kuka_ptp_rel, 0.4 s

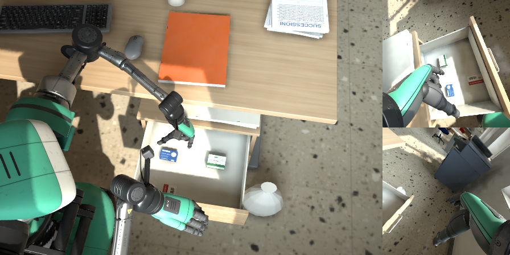R joints 113 15 -56 102 55 -115 68, 555 14 555, 0 0 -100, 100 0 0, 96, tips 15 -12 123, 21 106 124, 4 106 125, -13 107 122, -28 104 102. L joints 100 88 -90 117 80 -66 49, 468 343 251, -42 -25 -87, -85 -23 47, 72, tips 15 12 123, 15 -106 124, 6 -44 75, -10 -40 66, -21 -39 60. Torso joints 55. Camera 635 -256 1577, -8 45 -89, 99 16 -1

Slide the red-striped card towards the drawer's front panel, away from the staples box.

R: PTP_REL {A1 0.02, A2 0.00, A3 0.02, A4 0.06, A5 0.02, A6 -0.05, A7 0.04}
L: PTP_REL {A1 -3.33, A2 5.05, A3 -2.32, A4 6.02, A5 -6.26, A6 8.49, A7 2.00}
L: GRIP(52.2)
L: SET_thumb({thumb_x 0.2, thumb_y -14.0, thumb_z 0.8})
L: SET_index({index_x -0.2, index_y 15.2, index_z -1.0})
